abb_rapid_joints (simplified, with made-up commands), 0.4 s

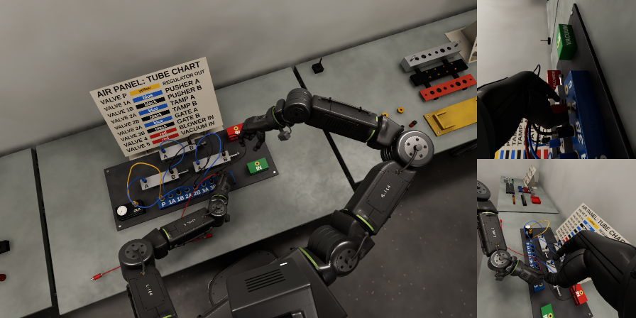R joints 125 77 -115 117 122 -56 7, 433 -220 380, -24 35 -91, 82 57 0, 15, tips 13 20 105, 13 58 105, 6 37 62, -8 34 55, -18 33 50. L joints 64 8 -113 89 -13 -47 49, 490 -133 61, 71 1 -71, -19 97 -17, 13, tips 13 -22 104, 13 -58 105, 6 -37 61, -8 -35 53, -18 -33 48. Torso joints 848. Base. Camera 157 -1 1220, 29 -19 -94, -56 -83 -1
T_ROB_R: MoveAbsJ [125.3,76.8,-114.6,116.7,122.1,-56.3,6.6], v10, fine, tool0;
T_ROB_R: g_MoveTo 14.6;
T_ROB_R: Set_thumb [12.5,20.2,104.8];
T_ROB_R: Set_index [13.0,58.1,105.4];
T_ROB_R: Set_middle [5.6,36.8,62.3];
T_ROB_R: Set_ring [-8.2,34.0,55.2];
T_ROB_R: Set_little [-17.9,33.0,50.2];
T_ROB_L: MoveAbsJ [64.0,7.5,-113.3,88.8,-12.8,-47.0,48.8], v10, fine, tool0;
T_ROB_L: g_MoveTo 13.1;
T_ROB_L: Set_thumb [13.1,-21.5,104.4];
T_ROB_L: Set_index [12.6,-57.8,105.4];
T_ROB_L: Set_middle [5.5,-36.5,60.5];
T_ROB_L: Set_ring [-8.1,-34.5,53.2];
T_ROB_L: Set_little [-18.1,-33.2,48.4];
Set_torso [847.9];
Set_base [0.0,0.0,0.0];

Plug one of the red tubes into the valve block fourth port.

T_ROB_R: g_MoveTo 14.3;
T_ROB_R: Set_thumb [12.6,21.0,104.8];
T_ROB_R: Set_middle [5.5,36.9,62.4];
T_ROB_R: Set_ring [-8.3,34.2,55.1];
T_ROB_R: Set_little [-17.9,33.1,50.0];
T_ROB_L: MoveAbsJ [70.5,5.1,-114.8,91.6,1.1,-50.9,40.7], v80, fine, tool0;
T_ROB_L: g_MoveTo 12.8;
T_ROB_L: Set_thumb [13.3,-21.6,104.5];
T_ROB_L: Set_index [12.5,-57.1,105.3];
T_ROB_L: Set_middle [5.5,-36.5,62.4];
T_ROB_L: Set_ring [-8.1,-34.5,55.0];
T_ROB_L: Set_little [-18.1,-33.2,49.4];
Set_base [-0.1,0.1,0.0];
